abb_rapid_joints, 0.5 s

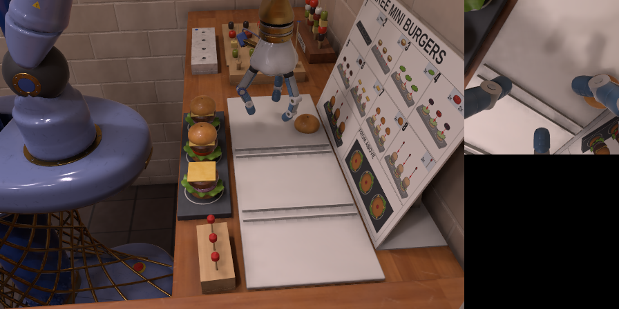R joints -8 21 1 103 0 57 -8, 498 66 991, -1 0 -100, 96 29 -1, 66, tips 0 -41 147, 36 21 147, -35 21 147. Torso joints 530. Base. Camera 494 -612 1435, -9 76 -65, 99 10 -2
MoveAbsJ [-8.2,21.1,0.5,102.6,-0.4,56.8,-7.9], vmax, fine, tool0;
g_MoveTo 65.8;
Set_thumb [0.0,-40.6,146.6];
Set_index [35.5,20.6,146.8];
Set_middle [-35.4,20.7,146.8];
Set_torso [530.2];
Set_base [0.0,0.0,0.0];

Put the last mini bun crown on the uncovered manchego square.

MoveAbsJ [-11.5,36.3,1.2,82.8,-0.9,60.6,-3.9], vmax, fine, tool0;
g_MoveTo 66.3;
Set_index [35.7,20.8,146.8];
Set_middle [-35.6,20.9,146.9];
Set_base [0.1,0.0,0.0];
